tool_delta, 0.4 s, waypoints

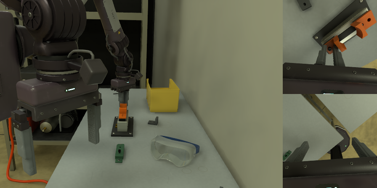R -120 206 347, 0 100 0, -62 0 -78, 110. L -73 371 1030, 0 100 -1, -68 0 -74, 16. Base. Camera 460, 1 30 95, 100 -2 0

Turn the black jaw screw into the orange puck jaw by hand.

R500500500500500500500 L501499501500500444500 B500500500
